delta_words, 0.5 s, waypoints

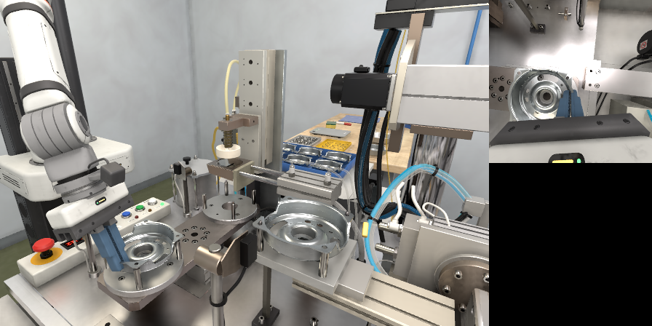R -208 310 383, 31 95 -12, -39 1 -92, 3. Camera 1316, 0 34 94, 100 0 0

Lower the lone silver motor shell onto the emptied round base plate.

R down 9 tipaway 0 close 3
